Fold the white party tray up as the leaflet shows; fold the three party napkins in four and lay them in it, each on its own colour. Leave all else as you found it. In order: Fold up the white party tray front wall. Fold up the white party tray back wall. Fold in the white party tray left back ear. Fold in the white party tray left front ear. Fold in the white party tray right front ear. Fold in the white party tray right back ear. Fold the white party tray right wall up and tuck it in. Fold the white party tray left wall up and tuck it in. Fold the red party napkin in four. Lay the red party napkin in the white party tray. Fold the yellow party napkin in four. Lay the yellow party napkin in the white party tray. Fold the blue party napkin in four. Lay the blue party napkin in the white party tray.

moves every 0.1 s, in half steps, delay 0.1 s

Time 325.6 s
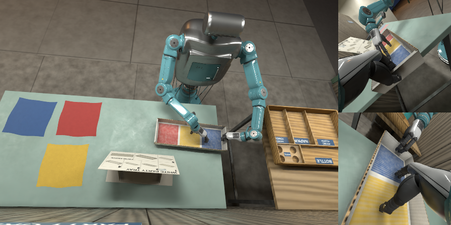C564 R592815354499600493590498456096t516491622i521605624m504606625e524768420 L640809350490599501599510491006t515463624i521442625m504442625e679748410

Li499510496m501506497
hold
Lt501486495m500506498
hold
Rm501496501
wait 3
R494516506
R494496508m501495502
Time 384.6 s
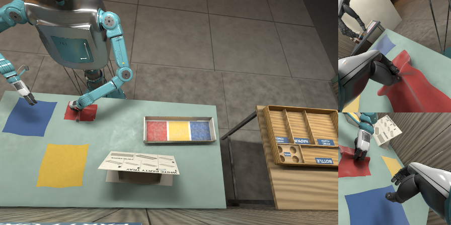C564 R321778393510598486555483419035t515522624i521572625m504572625e252727471 L379809394498600500600502491001t514466625i521450625m504449625e459749432

L500476498
L500476500502500502500
L500476500
L500478498
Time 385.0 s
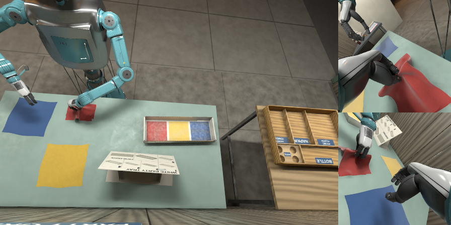C564 R321778393510599486555483419035t515522624i521572625m504572625e252727471 L379804394497600500600503492001t514466625i521450625m504449625e460747432

L502482498
L500486500
L500492500
hold
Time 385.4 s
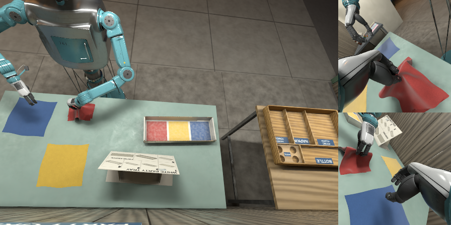C564 R321778393510599486555483419035t515522624i521572625m504572625e252727471 L379801394497600501600503492001t514466625i521450625m504449625e461746431

hold
hold
L500494500
L500488500500498502500
L502480498e510490494
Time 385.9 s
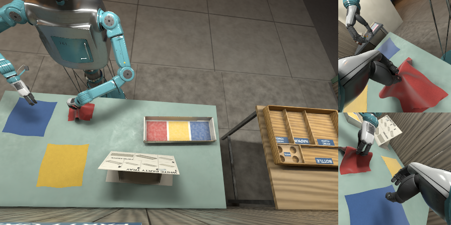C564 R321778393510599486555483419035t515522624i521572625m504572625e252727471 L379800394497600501600503492001t514466625i521450625m504449625e461746431

L502474500
L500470498
L500470498500498502500
L502472498
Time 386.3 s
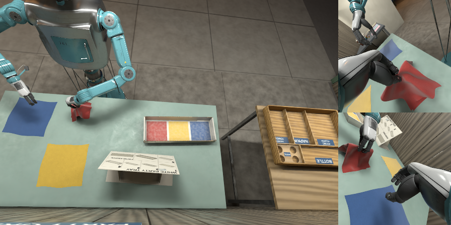C564 R321778393510599486555483419035t515522624i521572625m504572625e252728471 L379794394496600500600504493001t514466625i521450625m504449625e463744429

L502472498
L500472498
L498472498500498502500
L498470498
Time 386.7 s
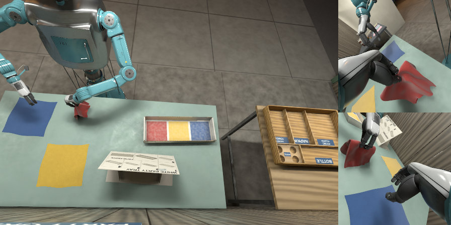C564 R321778393510599486555483419035t515522624i521572625m504572625e252727471 L380788393495600500600505493001t514466625i521450625m504449625e465742428

L500470498500498502500
L500472500
L500474500
L500476498
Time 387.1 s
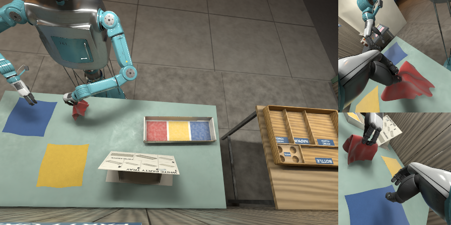C564 R321778393510599486555483419035t515522624i521572625m504572625e252727471 L379782393494600500600506495001t514466625i521450625m504449625e466741428

L502484498500498502500
L502492500
hold
hold
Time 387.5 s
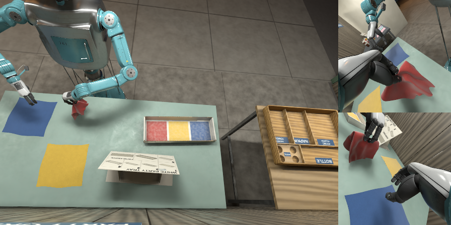C564 R321778393510599486555483419035t515522624i521572625m504572625e252727471 L380779393493600500600507496001t514466625i521450625m504449625e467740427

hold
hold
hold
hold
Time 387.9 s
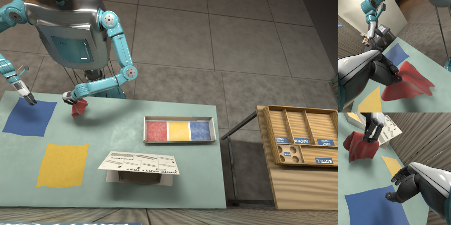C564 R321778393510599486555483419035t515522624i521572625m504572625e252728471 L380779393493600500600507496001t514466625i521450625m504449625e467740427

hold
hold
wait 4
R502504500 L500498500
R502512500e502514498 Le502502494
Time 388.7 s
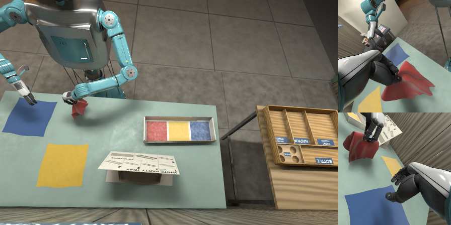C564 R321778393510598486555483419035t515522624i521572625m504572625e252728471 L380779393493600500600507496001t514466625i521450625m504449625e467740427

R500520500e500522498 Le504510490
R500528500e498528498 Le504518488
R500532498e498532496 L500496498e504522486
R500536498e498536496 Le502524484
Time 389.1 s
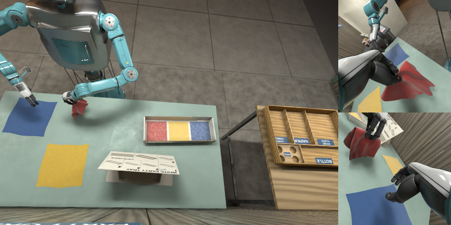C564 R322783393510599486555483419035t515522624i521572625m504572625e253732471 L380779393493600500600507496001t514466625i521450625m504449625e467742426

R500538500e498538496 Le502526484
R500538500e498536498 L500500500e502526482
R500536500e498534498 Le502526484
R500532500e498530498 Le502522484
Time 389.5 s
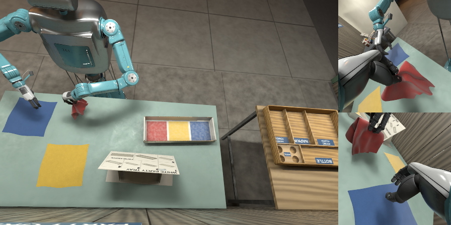C564 R321791393510599486555483419035t515522624i521572625m504572625e252739470 L380779393493600500600507496001t514466625i521450625m504449625e468747422

R500524500e498524498 L500502500e500518488
R500516500e498516498 Le500512492
R500508500e500508500
Re500504500 L500500500
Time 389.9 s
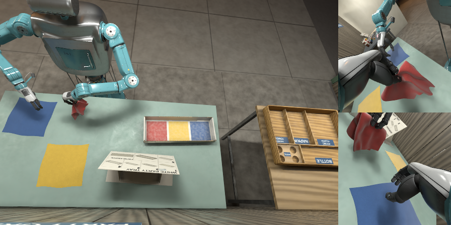C564 R322796393510599486555483419035t515522624i521572625m504572625e252744470 L380779393493600500600507496001t514466625i521450625m504449625e469751420

hold
hold
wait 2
B500502500
B501508500
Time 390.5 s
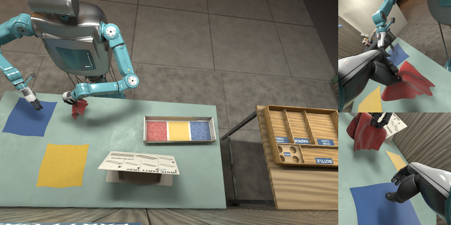C564 R322796393510599486555483419035t515522624i521572625m504572625e252745470 L380779393493600500600507496001t514466625i521450625m504449625e469751420

B501518500
B502529500
B503539499
B503547499
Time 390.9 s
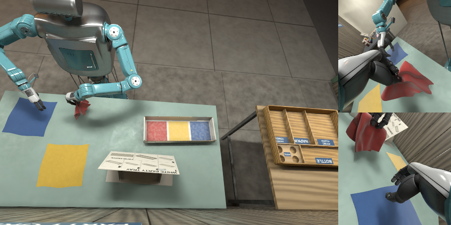C564 R328796392510598486555483419035t515522624i521572625m504572625e259745469 L386779392493600500600507496001t514466625i521450625m504449625e476751419

B503554499
B504560499
B505564499
B505566499
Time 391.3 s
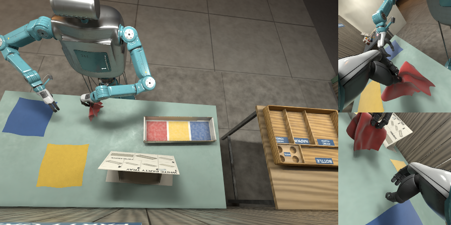C564 R351796391510598486555483418035t515522624i521572625m504572625e282745468 L409779391493600500600507495001t514466625i521450625m504449625e498751417

R500500500 B505567499
B504566499
B504563499
B504558499
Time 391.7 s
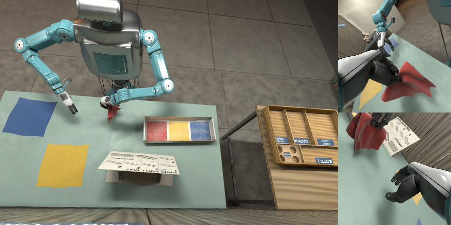C564 R380796389510599486555483418035t515522624i521572625m504572625e311745466 L438779388493600500600507495001t514466625i521450625m504449625e527751415

B504552499
B503544500
B502536500
B502526500
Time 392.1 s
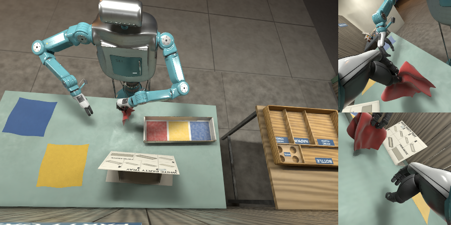C564 R403796387510599486555483418035t515522624i521572625m504572625e334745465 L462779386493600500600507495001t514466625i521450625m504449625e550751413

B501516499
hold
hold
hold
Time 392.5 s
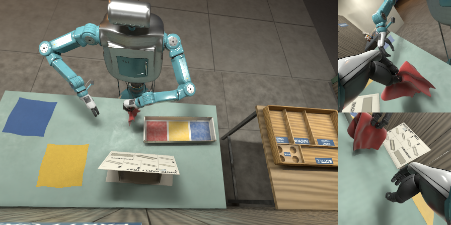C564 R411796386510599486555483418035t515522624i521572625m504572625e342745464 L469779386493600500600507495001t514466625i521450625m504449625e558751412

hold
hold
hold
hold
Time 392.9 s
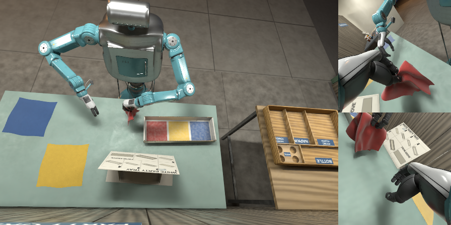C564 R411796386510599486555483418035t515522624i521572625m504572625e342745464 L469779386493600500600507495001t514466625i521450625m504449625e558751412

hold
hold
hold
hold
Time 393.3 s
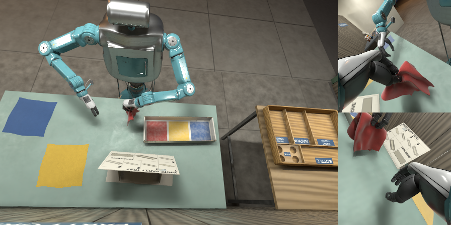C564 R411796387510599486555483418035t515522624i521572625m504572625e342745464 L469779386493600500600507495001t514466625i521450625m504449625e558751412

hold
hold
hold
hold
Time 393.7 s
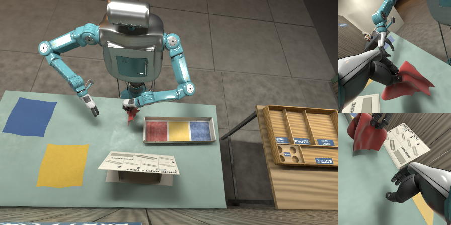C564 R411796387510599486555483418035t515522624i521572625m504572625e342745464 L469779386493600500600507495001t514466625i521450625m504449625e558751412

hold
hold
hold
hold
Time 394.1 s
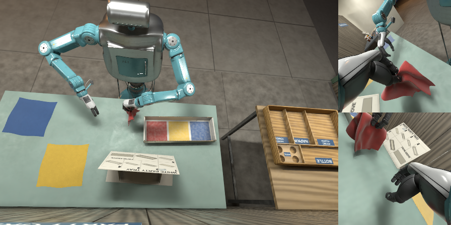C564 R411796387510599486555483418035t515522624i521572625m504572625e342745464 L469779386493600500600507495001t514466625i521450625m504449625e558751412

hold
hold
L500500490
L500502480500498502500
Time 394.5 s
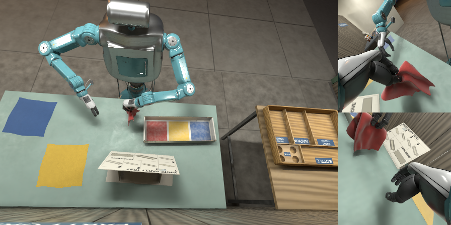C564 R411796387510599486555483418035t515522624i521572625m504572625e342745464 L469779386493600500600507495001t514466625i521450625m504449625e558751412

L500502470500496504500
L502504464500496506500
L504506462500494506500
L504508462500494506500
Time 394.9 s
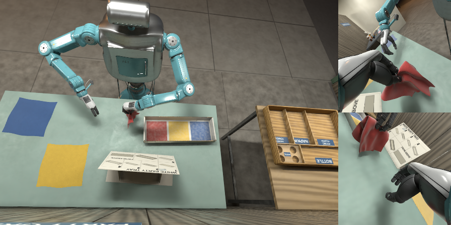C564 R411796387510599486555483418035t515522624i521572625m504572625e342745464 L469780380490600500599510497001t514466625i521450625m504449625e557751411

L504506464500496506500
L504506466500496506500
L504508470500494506500
L506508474500494506500
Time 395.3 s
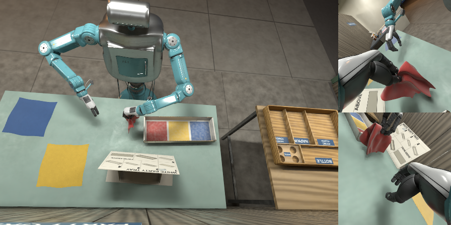C564 R411796387510599486555483418035t515522624i521572625m504572625e342745464 L469781373486599500599514500001t514466625i521450625m504449625e556752411

L508508476498496506500
L510508478498496508500
L518510480500498512500
L528512482500500512500
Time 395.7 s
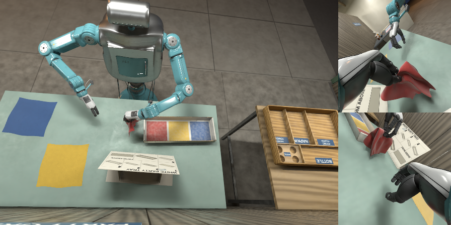C564 R411796387510599486555483418035t515522624i521572625m504572625e342745464 L471783367481598499598519503001t514466625i521450625m504449625e556753412

L536514486498500512500
L540512488498500512500
L538510492500500512500
L536508496500500512500
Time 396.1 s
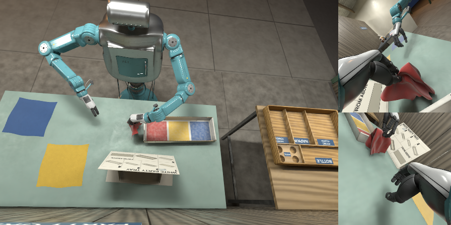C564 R411796387510598486555483418035t515522624i521572625m504572625e342745464 L477785364472596499596528503001t514466625i521450625m504449625e560756416

L534508500500500510500
L534506502500500510500
L536506504500500510500
L536506504500500510500
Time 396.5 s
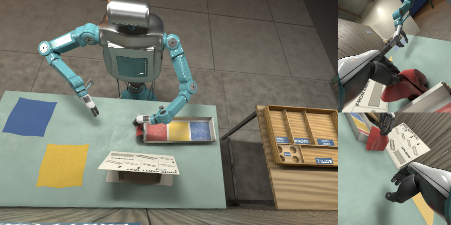C564 R411796387510598486555483418035t515522624i521572625m504572625e342745464 L484787364465594499593535504001t514465625i521450625m504449625e564758420

L536506502500500508500
L534508502500500508500
L534510502500500508500
L532512502500500508500
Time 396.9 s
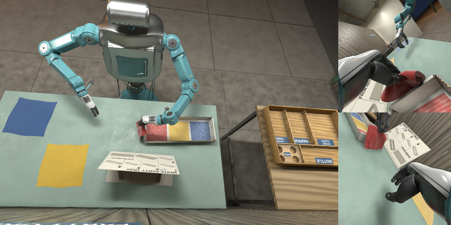C564 R411796387510599486555483418035t515522624i521572625m504572625e342745464 L492788364459591499591541504001t514465625i521450625m504449625e568759424

L532514500500500506500
L532516502500500506500
L532516502500500506500
L532518504500500506500
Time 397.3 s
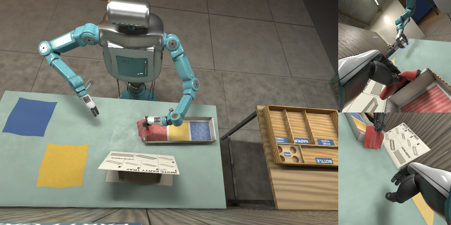C564 R411796387510599486555483418035t515522624i521572625m504572625e342745464 L498791364454589498589546503001t514465625i521450625m504449625e570760427

L530518502
L530520502500500504500
L530518502e510498506
L530518502
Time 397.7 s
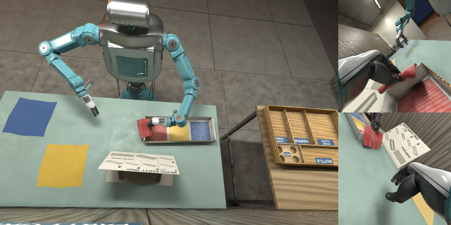C564 R411796387510599486555483418035t515522624i521572625m504572625e342745464 L505794365451587498587549503001t514465625i521450625m504449625e571762430

L532520500
L530518500
L524516500
L516512502
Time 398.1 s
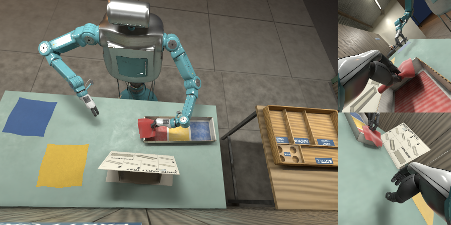C564 R411796387510599486555483418035t515522624i521572625m504572625e342745464 L511798365450587498587550503001t514465625i521450625m504449625e573761431

L508506502
hold
hold
hold
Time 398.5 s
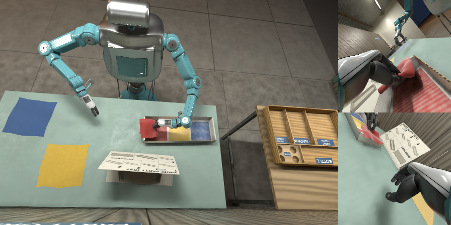C564 R411796387510599486555483418035t515522624i521572625m504572625e342745464 L513800365450587498587550503001t514465625i521450625m504449625e573761431

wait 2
L504502498
L508504498
L514506500
L518508500
L520510500
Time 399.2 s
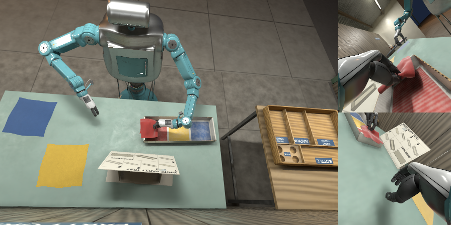C564 R411796386510599486555483418035t515522624i521572625m504572625e342745464 L515801365450587498587550503001t514465625i521450625m504449625e573761431

L518510500
L518510500
L520510500
L520512500
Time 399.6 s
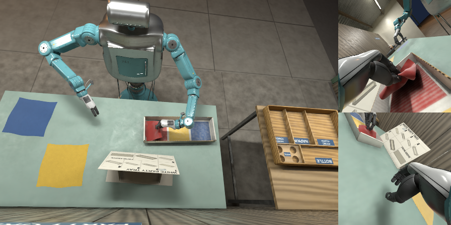C564 R411796387510599486555483418035t515522624i521572625m504572625e342745464 L519803365450587498587550503001t514465625i521450625m504449625e573761432

L518512502
L516512502
L518512500
L518512500
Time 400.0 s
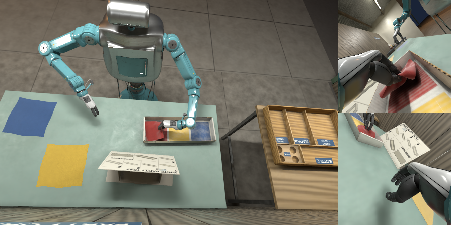C564 R411796387510599486555483418035t515522624i521572625m504572625e342745464 L523805365450587498587550503001t514465625i521450625m504449625e573761432

L518512502
L516514502
L514516502
L512516500500500498500
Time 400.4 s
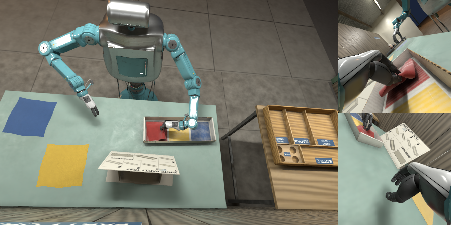C564 R411796387510599486555483418035t515522624i521572625m504572625e342745464 L526808365450587498587550503001t514465625i521450625m504449625e573761431

L512514500
L510512500500500496500
L508510500
hold
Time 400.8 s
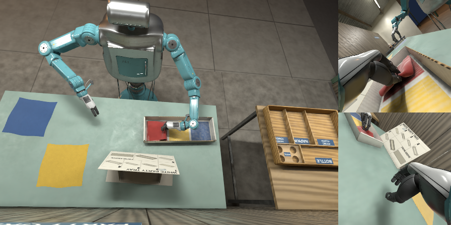C564 R411796387510599486555483418035t515522624i521572625m504572625e342745464 L529811365451587498587549503001t514465625i521450625m504449625e572761431

hold
L500500500
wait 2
Lt502491497i500505498m500500499
Lt501500499i500494501m500492501
Lt501509500i500482501m500483501
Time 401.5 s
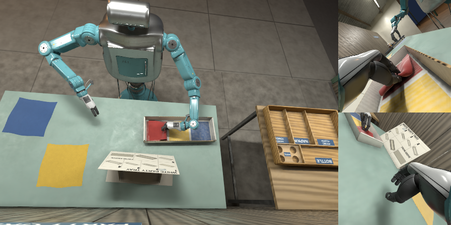C564 R411796387510599486555483418035t515522624i521572625m504572625e342745464 L529811365452588498588548503001t514465625i522450625m504448625e572761430

Lt501513500i499479500m500482500
Lt500512500i500483499m500487500
Li500492499
Lt500504500
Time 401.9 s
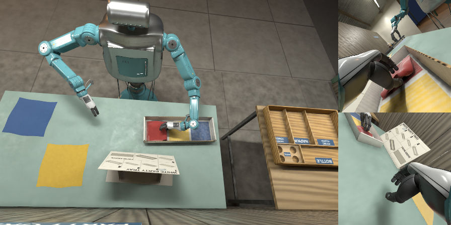C564 R411796387510599486555483418035t515522624i521572625m504572625e342745464 L529811365452588498588548503031t515476624i521430625m504430625e572761430

hold
Lt500503500
Lt500504500
hold
Lt500504501
L504496500
L510488502500500498500
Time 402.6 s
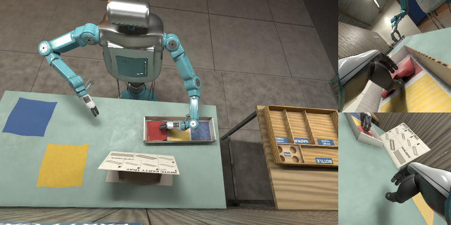C564 R411796387510599486555483418035t515522624i521572625m504572625e342745464 L529811365452588498588548503034t515478624i521428625m504429626e572761430

L516476502500500496500
L520464504500500492500t500499500
L524458508500500490500t500498500
L524456512502500490500e538472516
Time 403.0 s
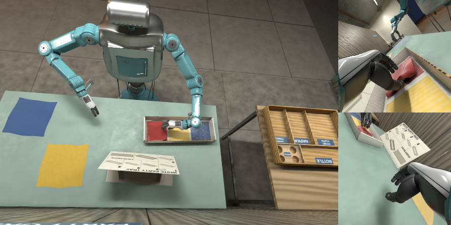C564 R411796387510599486555483418035t515522624i521572625m504572625e342745464 L533806366456590498590544503036t515480625i521428625m504429626e576759432

L524458514502498488500
L524458514502494488500
L522462518502484488500
L520462520502474488500
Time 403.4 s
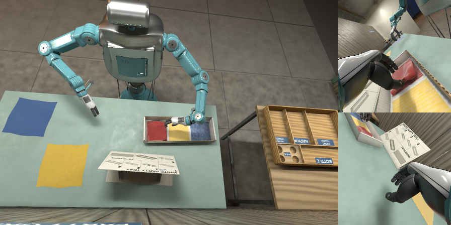C564 R411796386510599486555483418035t515522624i521572625m504572625e342745464 L539797369464593498593536507035t515479625i521428625m504429626e584753437

L518464524502470488500
L518466528504468488500
L514470526504470490500
L508478522502478492500
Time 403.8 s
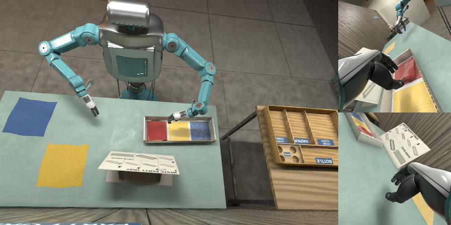C564 R411796387510598486555483418035t515522624i521572625m504572625e342745464 L543790374474596493592527529035t515479625i521428625m504429626e594746448

L504488514500486496500
L502494506
hold
hold
